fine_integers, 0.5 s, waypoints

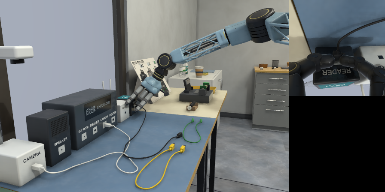R 773 -616 49, 54 0 -84, 21 97 13, 8, tips 0 -16 157, 30 126 156, 0 15 161, -30 126 156. Camera 603 678 382, 11 -97 -21, -99 -11 -1
77267,-61556,4851,3218,25578,955,823,0,-1637,15705,3034,12606,15574,0,1516,16059,-3034,12601,15575

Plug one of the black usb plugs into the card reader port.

77354,-61626,4791,2417,25689,1201,0,0,-893,15318,3034,12639,15558,0,282,15360,-3034,12644,15568
